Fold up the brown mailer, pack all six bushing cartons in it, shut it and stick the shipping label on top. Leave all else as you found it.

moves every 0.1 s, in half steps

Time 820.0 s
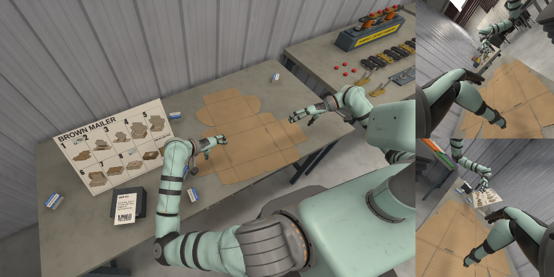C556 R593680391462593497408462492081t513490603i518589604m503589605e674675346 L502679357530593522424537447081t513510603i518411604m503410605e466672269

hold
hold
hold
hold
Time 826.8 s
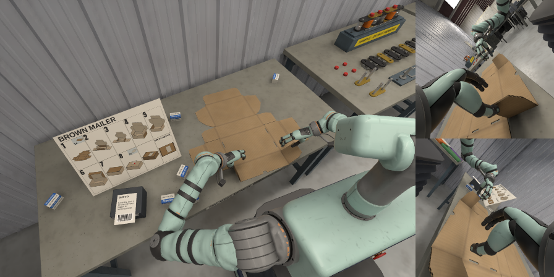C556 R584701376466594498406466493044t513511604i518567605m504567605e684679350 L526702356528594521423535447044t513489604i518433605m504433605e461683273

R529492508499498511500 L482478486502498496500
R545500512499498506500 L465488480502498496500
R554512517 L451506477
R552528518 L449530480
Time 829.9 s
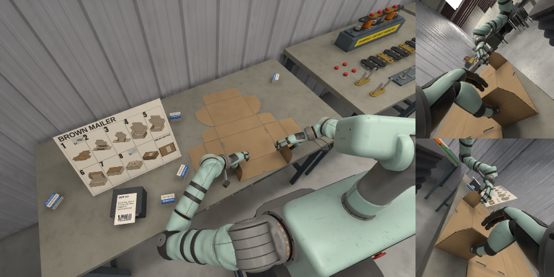C556 R579708375462593497408462492045t512510604i518567605m504567605e681685347 L532708358530593522423537448045t513490604i518433605m504433605e466688274

R458506481t501502500 L543506513
R460514482 L539514511
R464520486 L533522510
R470526489 L529528508t500497500
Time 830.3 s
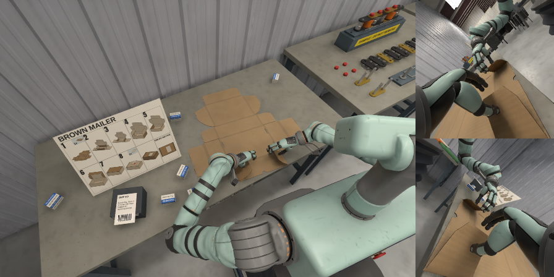C556 R570713372462593497408462492045t513510604i518567605m504567605e674691348 L540712361530593522423537448045t513490605i518433605m504433605e471693279

R478530491500500500500 L524530506
R488526494t501502500 L516524504
R502490496 L502490496t500498499
R516450499 L487452491e483484502
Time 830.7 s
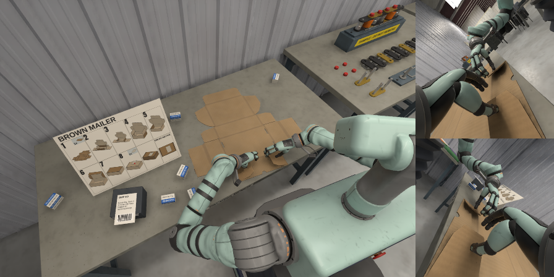C556 R569714371462593497408462492043t513511604i518567605m504567605e672693347 L542713361530593522423537448042t512488605i518433605m504433605e474695280

R530424507t500501501 L473424486
R540416514e535450525 L464414483
R555430520t499500500e544450511 L448428480t500501500
R564452529t500499500e547454497 L435454482500498500500t500502500
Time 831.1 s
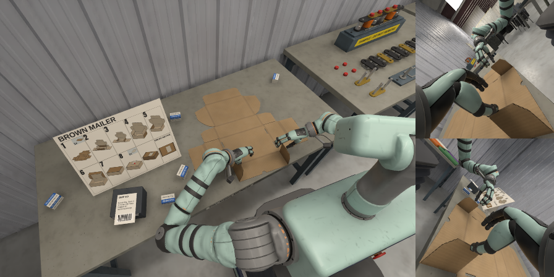C556 R579698375462593497408462492043t513512605i518567605m504567605e680682351 L532698357530593522423537447042t512487604i518433605m504433605e464686278

R541484551498502499500 L437486512500492500500
R510510573500504500500t500499500 L443510549500488500500
R497524589500506500500 L445520571500484500500
R497526593500508500500 L445522575500482500500e514512530
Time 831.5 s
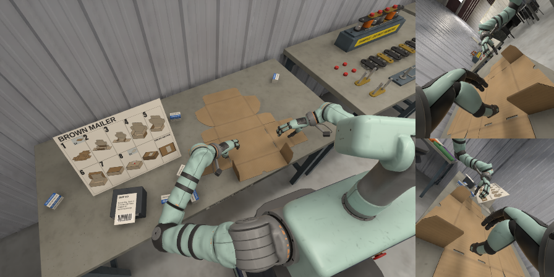C556 R582701392462593497408462496044t513511605i518567605m504567605e679680354 L519700369528593525429537440044t512489604i518433605m504433605e462683279

R498522591500508500500 L443522572500480500500e516514531
R497520589502508501500 L442522569502480501500
R495520588503510499500 L443518567502482501500
R497520589503510499500 L444518568502482501500
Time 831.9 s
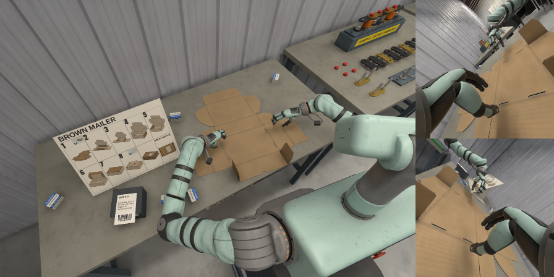C556 R581706412462592499408462501044t513511605i518567605m504567605e670682361 L506705385525593528438537431044t512489604i518433605m504433605e465685286

R499518589503508499500 L444520570501480503500
R501516586503508499500 L443520567501480503500
R501516577503508499500 L448518561502482501500
R500516570503508499500 L455514556502484501500
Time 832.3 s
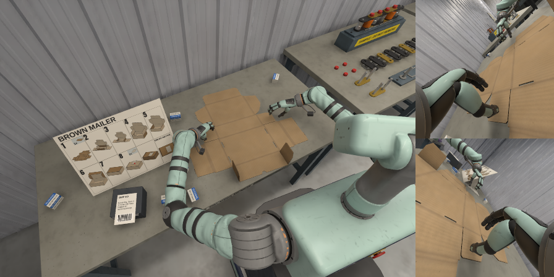C556 R581711431462592501408462506044t513511605i518567605m504567605e658680369 L494710400521593531448538423044t512489604i518433605m504433605e468684295

R501514559501506498500 L461512545501486503500
R501510546500506500500 L467510533501488503500
R501504525 L480504517
R501498507503502499500
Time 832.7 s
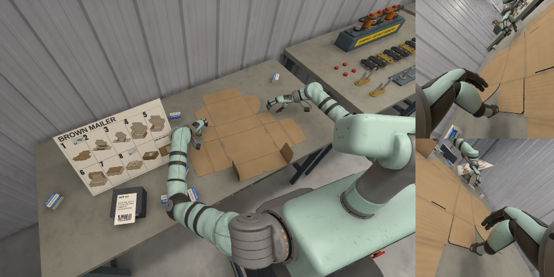C556 R581713440462592502408462509044t513511605i518567605m504567605e650678373 L488712406518593532453537420044t512489604i518433605m504433605e471683301

R501496498 L501496498
hold
hold
hold
R499516493 L496520498
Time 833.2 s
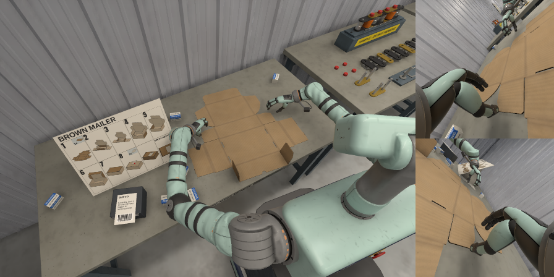C556 R581713440462592503408462508044t513511605i518567605m504567605e650678373 L488712406518593533453537420044t512489604i518433605m504433605e471683301

R498532487 L494540499
R494530490 L499538502
R490522493 L507524504
R488510494 L514510503500500500500
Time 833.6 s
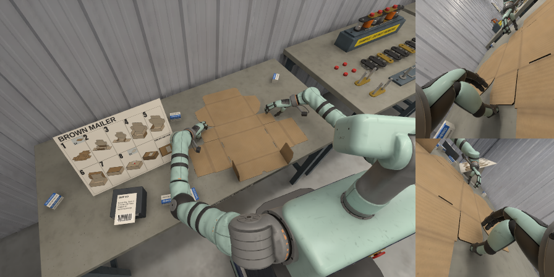C556 R580719438462592503408462509044t513511605i518567605m504567605e648681372 L487719407518593533453537420043t512488604i518433605m504433605e474686302

R486504493 L519508503
R483504493 L517506507t502502501
R485502494 L515504506t503502501
R487498495500500500500 L513500505t504501501
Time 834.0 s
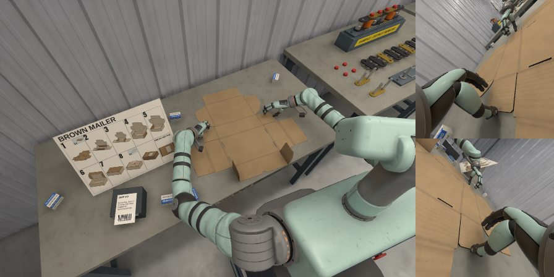C556 R577720437463593503408462508046t511509605i518567605m504567605e647681372 L490719408517593532452537420045t508490604i518433605m504433605e475686304

R488494496 L510496503t506499501
R490488497t503504500 L510490503t508497501
R491482495t504506500 L511486501t509495501
R488476492t505509500 L512478502t509493501
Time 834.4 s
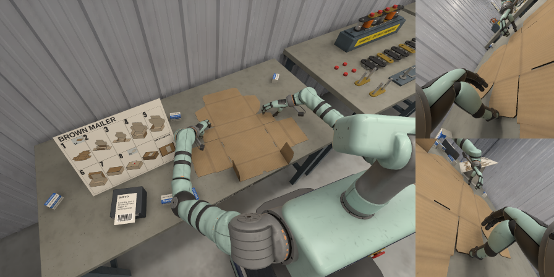C556 R575718437463593503407463508052t510503604i518567605m504567605e647681372 L491718409517593532452536420051t509496604i518433605m504433605e474685304

R488472489t505512500 L513470500t510490500
R487470491t506515500 L515466501t511487500
R484472492t508518499 L519468503t512485500
R480472492t509519499 L522472505t513482500
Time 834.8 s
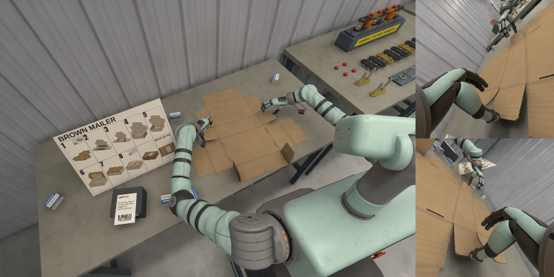C556 R573712436464593504407463508054t508501604i518567605m504567605e649679373 L493712409517593532452536420054t508499604i518433605m504433605e473683305

R473472491t510521499 L526474507t514480499
R472474490t510523498 L528476508t515478499
R472478488t511525498 L529478508t517475499
R474486489t512527497 L528484510t518474498
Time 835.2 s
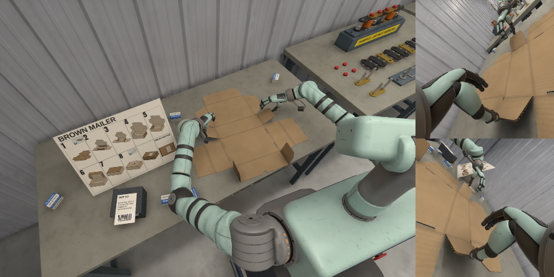C556 R570705434464593504407464508052t509503604i518567605m504567605e649677374 L497705410516593532451536420052t507497604i518433605m504433605e472681307

R478492491t512526497 L524490510t518474497
R494492499t512525497 L509492505t518474496
R514498507t511519497 L488498498t516477496
R536510514t506507499 L468514492t508488497
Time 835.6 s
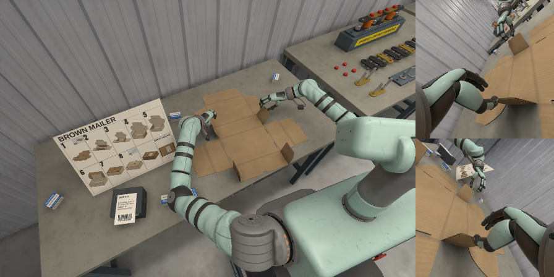C556 R569703434464593504407464508029t518526602i518567605m504567605e649676375 L498702410517593532452536420031t522477602i518433605m504433605e471680307

R549524514t499495502 L459526483t500500501
R542538510t493484504 L464538479t491514504
R529548506t492483503 L475548483t488518504
R510548503t494487502 L487548491
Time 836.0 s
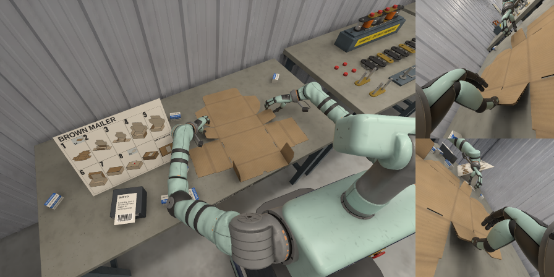C556 R578712437462592503408462508037t516518604i518567605m504567605e650679373 L490711408518593533452537420035t519480604i518433605m504433605e471683303

R497540501t497493500 L498540499t494509501
R488522496 L509522505
R484504492 L518506505t498503500
R481496488 L522498505
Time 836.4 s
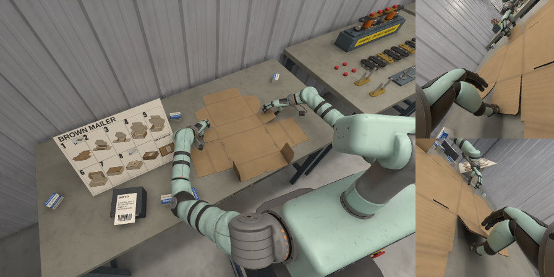C556 R576718437462593503408462509044t513511604i518567605m504567605e647681372 L491718409518593532453537420044t513489605i518433605m504433605e474685304

R478494486 L525494504
R479488489 L523486503
R480478492 L521478504
R476470490 L521472507t500499500
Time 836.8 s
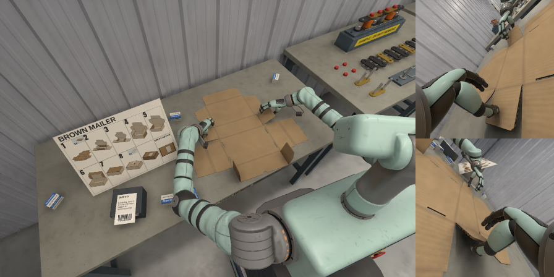C556 R571716435462593503408462509044t513511604i518567605m504567605e646681372 L496715410518593532453537420044t512490605i518433605m504433605e475685305

R472468488 L523468508
R474470489t499500500 L523470508
R477474488 L521476507
R472480488 L529480508
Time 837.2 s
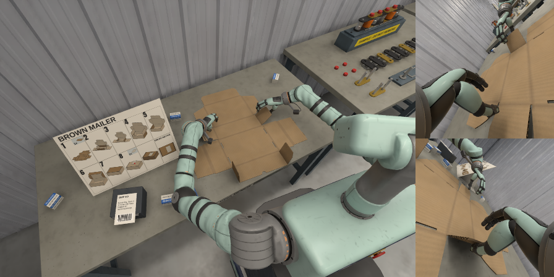C556 R566710434462593503408462509044t513511604i518567605m504567605e646680373 L500710412518593532453537420044t512489605i518433605m504433605e475683308

R464484486 L537484510
R459490483 L542490510
R458496481 L546496511
R462506482 L545508510
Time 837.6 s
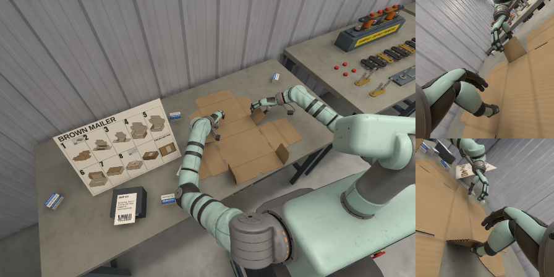C556 R556708430462593503408462508045t512510604i518567605m504567605e642680374 L510708415518593532453537420044t513489605i518433605m504433605e478683311

R465516484t501501501 L540518510
R467522485 L535524507
R471522487t502502501 L529524504
R483514489t502503500 L517514502
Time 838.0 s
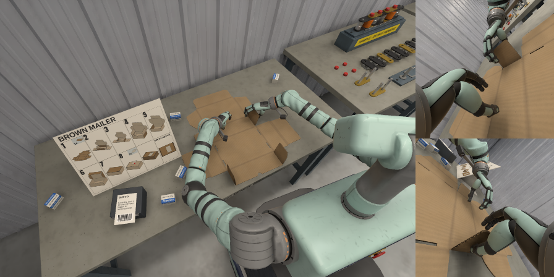C556 R549713428462593503408462508046t512509605i518567605m504567605e636682373 L518714417518593532452537420044t513489605i518433605m504433605e483686314

hold
L502498496
Rt502503500
hold
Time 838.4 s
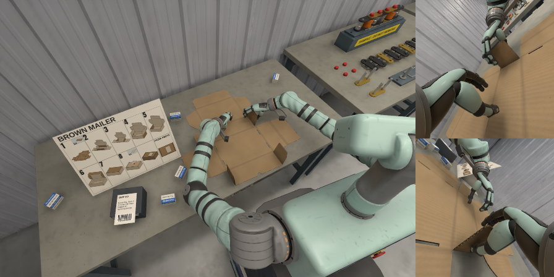C556 R549714427462593503408462508045t512510605i518567605m504567605e636682372 L519714418518593533453537420044t513489605i518433605m504433605e484686314

Rt503503499 L499496497
hold
R499496497
hold
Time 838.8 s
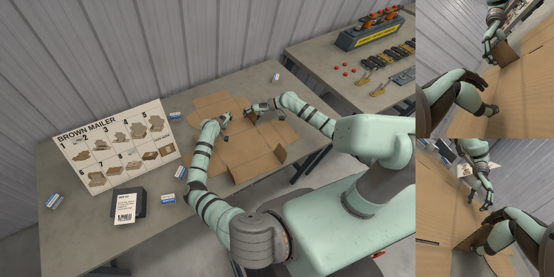C556 R549714427462593503408462508044t513511604i518567605m504567605e636682372 L519714418518593532453537420044t513489605i518433605m504433605e484686314

hold
R494512495 L505510498
R488522492 L508518502
R497492496 L500488500
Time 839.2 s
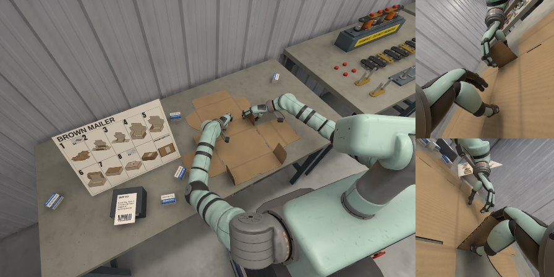C556 R548717427462593503408462508044t513511604i518567605m504567605e634683372 L520717418518593532453537420044t513489605i518433605m504433605e485687314

R512452504t501502501 L487446495
R525424508 L472422488
R534414513 L462414482
R550428517t500501500e537462519 L447428477
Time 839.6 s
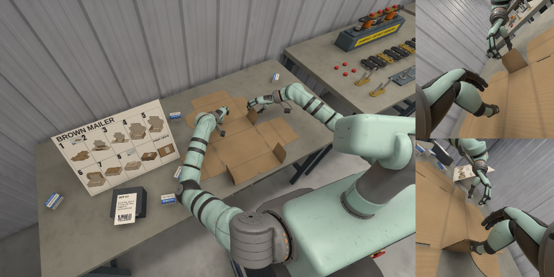C556 R554701430462593504408462508042t514513605i518567605m504567605e640678375 L512700416518593533453537420044t512489605i518432605m504433605e478681313

R566452516t499500500 L432454469e465482477
R574484500t499499500 L435486453497508501500e466494462
R580514481500496500500t499498500 L444512435495514504500e464502452
R584522474500494500500 L453526426493516505500
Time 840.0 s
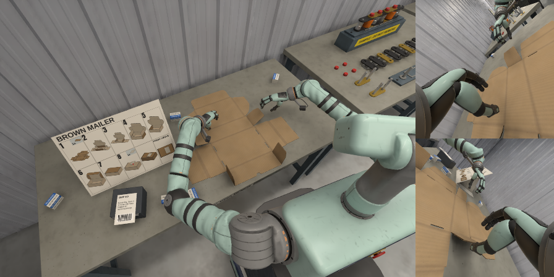C556 R571700429462593503408462507043t513512605i518567605m504567605e653676373 L499699404518594530447534423044t512489605i518433605m504433605e469679304

R586522473 L460530425493518505500
R587524471498496499500 L459528427494518503500
R585526472498494499500 L457524426494518503500
R585528474500494500500 L457526426493518505500
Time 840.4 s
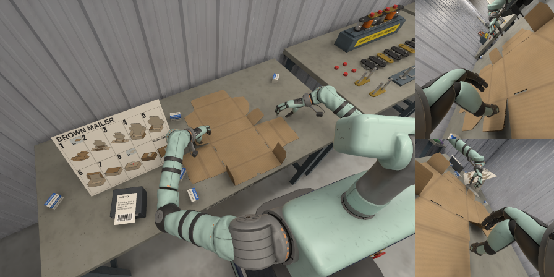C556 R590705423462593502407462504044t513511605i518567605m504567605e667679365 L489706387518596523436529429044t512489605i518433605m504433605e463680292

R589528476500494500500 L456528428493518505500
R584524481 L460526434494516503500
R574520484498496499500 L464524443494514503500
R560518484 L471522451494512503500
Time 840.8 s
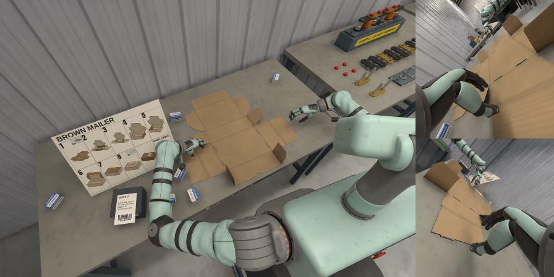C556 R607711419462593501407462501044t513511605i518567605m504567605e677679357 L481712374517597517427524436044t512489605i518433605m504433605e460679282

R548514486500498500500 L476516459496510503500
R527506491 L488508476
hold
hold
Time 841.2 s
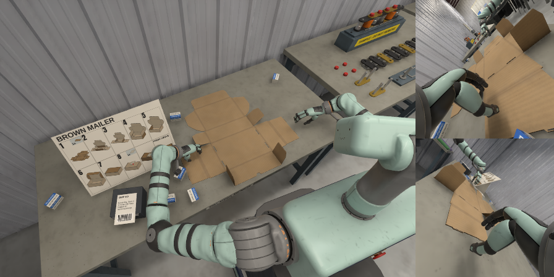C556 R612712418462593501407462501044t513511605i518567605m504567605e680679354 L479714369517597515425523438044t512489605i518433605m504433605e459679278

L501498498
L504494497t500503500i500497500m500497500
R498486499 L516478499499500502500t500508500i500492500m500492500
R496474498 L536462505t500514500i500487500m500486500
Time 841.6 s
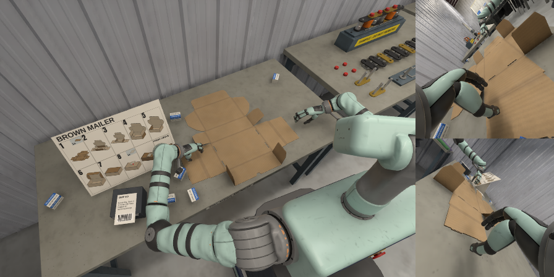C556 R612711418462593500407462501044t513511605i518567605m504567605e681679355 L481711370516598515425522438052t512493605i518428605m503428605e458678278

R496470500 L555462515496498503500t500517499i500483500m500483500
R495472502 L572472522495498504500t500515499m500485500
R490474506 L584486525495496506500i500492499
R486476511 L592496527494496508500i500497499
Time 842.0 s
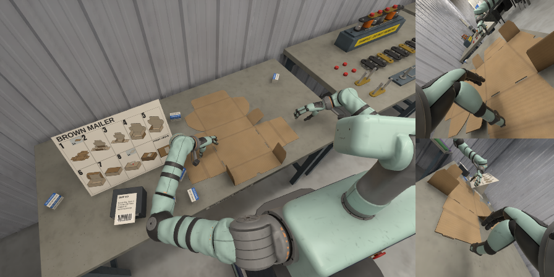C556 R610705419462593500407462501044t513511605i518567605m504567605e681676356 L498707375511599511425516435081t512509603i518412605m503411606e458676285

R481476515500502500500 L593504530494496508500e528512559
R476476517 L591508529492496507500e537516564
R473476517500502500500 L589508528491496509500e539512568
R472480519500502500500 L589510528493494510500
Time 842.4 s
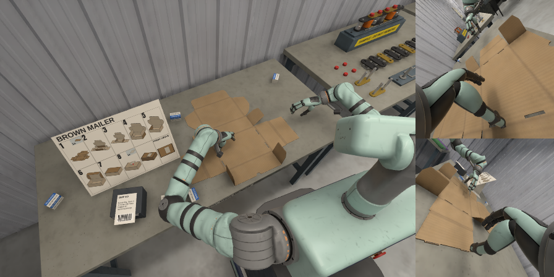C556 R604701424463593501407463502044t513511605i518567605m504567605e677674361 L518709382504600504427506432081t512510603i518411604m503411605e465678299

R471486521500502500500 L585518526494496508500
R470490523500504500500 L577530524495496506500
R467490524 L556540518497498505500
R467486524502502501500 L531544509
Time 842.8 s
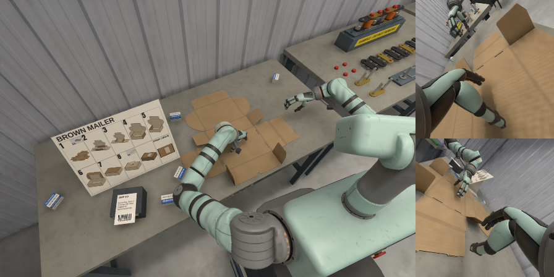C556 R597699430462593501407462504044t513511605i518567605m504567605e671674366 L533717387499600500428499430081t512510603i518411604m503411605e476681310

R468488522502502501500 L511540501500500500500
R471492521 L503528495
R475492518500504500500 L509514496
R476494517 L521510499499502502500
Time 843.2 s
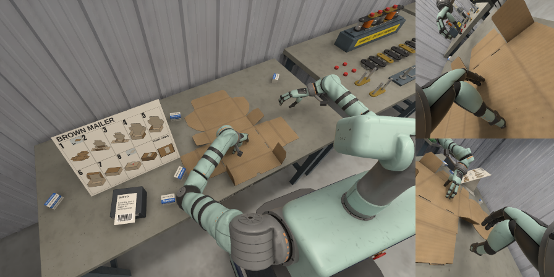C556 R591698434462593501408462506044t513511605i518567605m504567605e664673371 L535722388500600501428501430081t512510603i518411604m501412605e478684310

R477494518 L534510504499506502500
R479494518503502499500 L541510508497508501500m503497501
R483494516 L542510506495506502500
R487494511500502500500 L538510504496506503500m503494501
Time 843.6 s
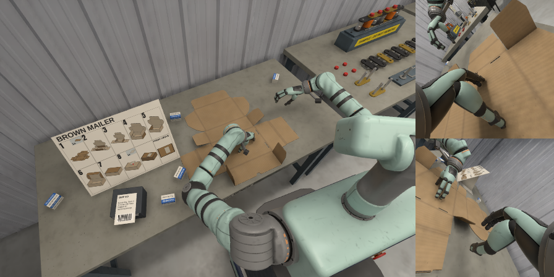C556 R587697438462593502408462506044t513511605i518567605m504567605e659672374 L542722389501600502426502433081t512510603i518411604m502414605e483685314

R487494511 L532510503496506503500t501500500m504493501
R488496510 L528508503495506502500m504492501
R493496505 L515508501m504492500
L505508498495502504500
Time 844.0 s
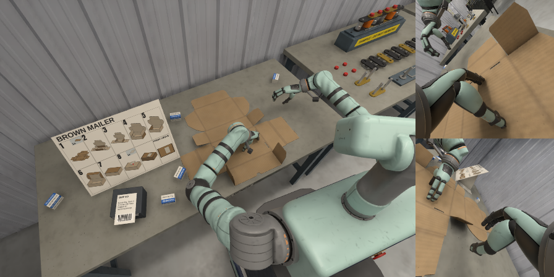C556 R585697440462593502408462507044t513511605i518567605m504567605e656671376 L547722391501600502424502435081t513511603i518411604m504410605e486685317

hold
L501508498
hold
Lm501498501
R502498501 Lm500499501
hold
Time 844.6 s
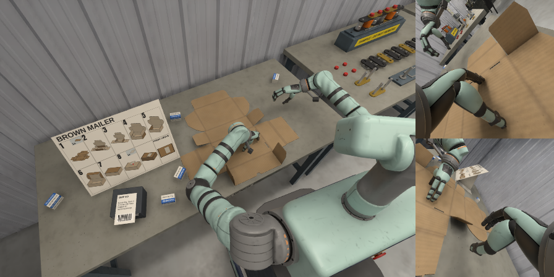C556 R585697440462593502408462507044t513511605i518567605m504567605e656671376 L547722391500600502424502435081t513511603i518411604m505408605e486685317

hold
Lm500499500
Lm499500500
hold
R489504499
R467512494500498500500 Lm500501501
